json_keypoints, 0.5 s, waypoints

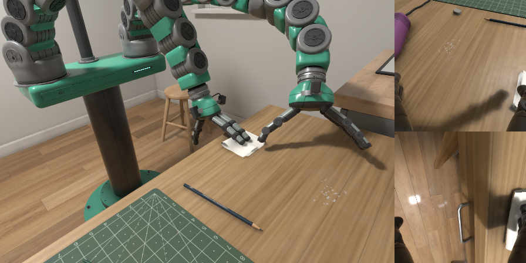R 684 25 714, 43 -1 -90, 90 -2 43, 126, tips 0 -102 125, 12 102 128, -12 103 128. L 916 61 790, 34 -55 -76, -90 -42 -10, 126, tips 0 102 126, 12 -102 129, -12 -102 129. Camera 1058 -408 1099, -63 59 -51, 71 70 -6
{"right": {"points": [632.7, 26.1, 822.7, 618.5, 26.3, 682.9, 750.3, 23.9, 745.9], "thumb": [0.0, -101.9, 125.5], "index": [11.5, 102.4, 128.4], "middle": [-11.5, 103.1, 128.1]}, "left": {"points": [876.0, 127.7, 881.3, 850.2, 30.8, 782.9, 982.3, 91.7, 796.8], "thumb": [0.0, 101.8, 125.9], "index": [11.5, -102.3, 128.5], "middle": [-11.5, -102.3, 128.5]}}

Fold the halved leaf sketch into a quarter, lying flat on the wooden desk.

{"right": {"points": [632.9, 25.8, 821.0, 617.3, 26.1, 681.4, 749.7, 23.6, 742.9], "thumb": [0.0, -102.1, 125.1], "index": [11.5, 102.4, 128.0], "middle": [-11.5, 101.1, 129.1]}, "left": {"points": [843.8, 172.2, 863.0, 822.8, 74.5, 764.3, 951.3, 142.7, 777.5], "index": [11.5, -102.3, 128.1], "middle": [-11.5, -102.3, 128.1]}}
